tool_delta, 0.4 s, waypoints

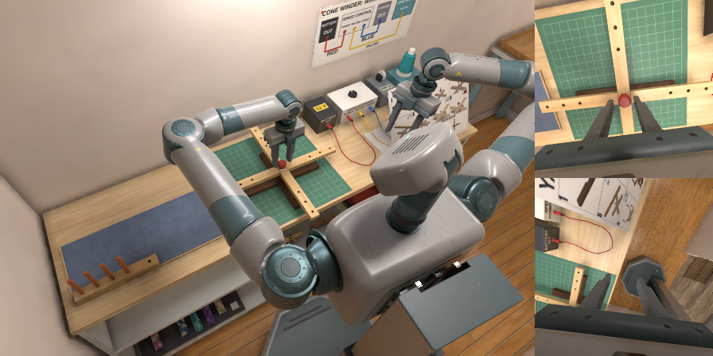R 450 853 833, -11 99 -9, 64 0 -77, 60. L 77 985 822, 0 100 -1, 87 0 49, 46. Base. Camera 1101, 2 80 60, 100 -3 0

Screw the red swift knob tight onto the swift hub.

R499500500 L501503519499501500500 B500500500
